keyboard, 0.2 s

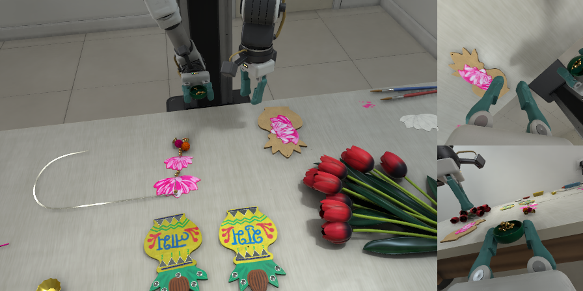R -67 543 699, 15 -17 -97, -99 0 -15, 41. L 56 480 620, -6 100 -6, -56 2 83, 22. Camera 1311, -2 72 69, 100 3 0

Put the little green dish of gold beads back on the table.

R> x5 L> a27 r5 w14 e8
